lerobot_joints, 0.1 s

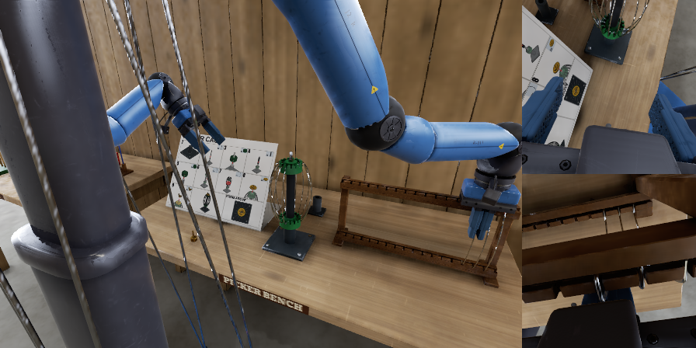R joints 52 24 61 0 -85 -49, 384 -610 903, 0 0 -100, -6 -100 0, 6. L joints 4 -14 124 44 -104 -75, 354 83 1057, 6 -67 -74, -100 -9 0, 94. Torso joints 841. Base. Camera -331 -381 1309, 84 38 -40, 40 -92 -3
{"right_j1.pos": 52.4, "right_j2.pos": 24.3, "right_j3.pos": 60.9, "right_j4.pos": -0.1, "right_j5.pos": -85.2, "right_j6.pos": -48.8, "right_grip.pos": 6, "left_j1.pos": 3.6, "left_j2.pos": -13.7, "left_j3.pos": 124.5, "left_j4.pos": 43.8, "left_j5.pos": -104.3, "left_j6.pos": -74.6, "left_grip.pos": 100, "t1.pos": 841.2, "forward.pos": 0.0, "left.pos": 0.0, "turn_left.pos": 0.0}

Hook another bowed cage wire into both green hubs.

{"right_j1.pos": 52.2, "right_j2.pos": 24.1, "right_j3.pos": 62.9, "right_j4.pos": -0.1, "right_j5.pos": -86.9, "right_j6.pos": -48.6, "right_grip.pos": 0, "left_j1.pos": 3.6, "left_j2.pos": -13.7, "left_j3.pos": 124.5, "left_j4.pos": 43.8, "left_j5.pos": -104.3, "left_j6.pos": -74.6, "left_grip.pos": 100, "t1.pos": 841.2, "forward.pos": 0.0, "left.pos": 0.0, "turn_left.pos": 0.0}
